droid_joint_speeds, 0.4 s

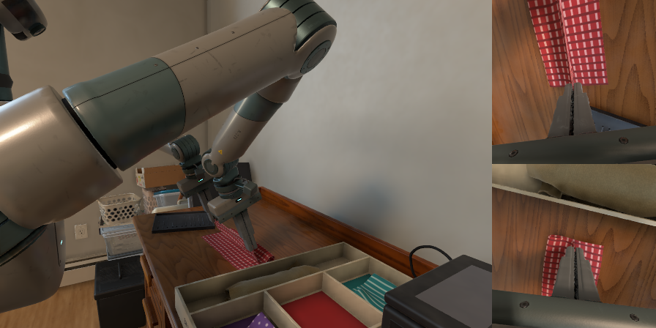R joints 121 3 -129 117 -100 51 24, 550 16 68, 36 0 -93, -93 0 -36, 2. L joints 93 54 -98 131 66 -80 -10, 549 250 67, 36 0 -93, -93 0 -36, 2. Torso joints 580. Base. Camera 158 -584 423, 52 84 -18, 85 -52 2

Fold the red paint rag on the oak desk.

[-0.12, -0.09, -0.05, 0.15, -0.45, 0.15, 0.47, 1.00, -0.18, 0.05, -0.07, 0.16, -0.41, 0.02, 0.20, 1.00, 0.000, 0.000, 0.000, 0.000]
